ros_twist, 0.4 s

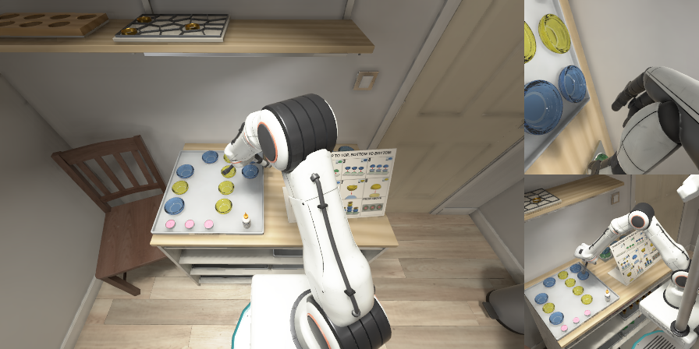R 721 146 120, 26 -56 -79, 95 30 10, 65, tips 22 7 176, 21 126 178, 9 62 105, -14 57 94, -30 55 85. Base. Head 0 50. Camera 19 157 828, 64 0 -77, 0 -100 0

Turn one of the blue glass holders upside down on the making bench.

twist: {linear: {x: -0.037, y: 0.115, z: -0.016}, angular: {x: -0.31, y: 0.01, z: 0.59}}
gripper: {position: 0.065}
thumb: {thumb_x: 0.000, thumb_y: 0.000, thumb_z: 0.000}
index: {index_x: 0.000, index_y: 0.000, index_z: 0.000}
middle: {middle_x: 0.000, middle_y: 0.000, middle_z: 0.000}
ring: {ring_x: 0.000, ring_y: 0.000, ring_z: 0.000}
little: {little_x: 0.000, little_y: 0.000, little_z: 0.000}
cmd_vel: {linear: {x: 0.000, y: 0.000}, angular: {z: 0.000}}
head: {pan: 0.00, tilt: 0.00}
